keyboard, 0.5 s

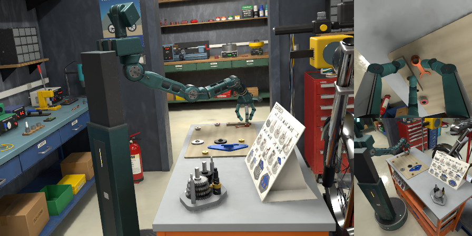R 361 579 2187, 0 100 0, -89 1 -45, 41, tips 0 -29 152, 25 15 152, -25 14 152. Base. Camera 633, -2 24 97, 100 9 0

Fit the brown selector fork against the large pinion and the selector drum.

> d2 f28 s11 k1 e1
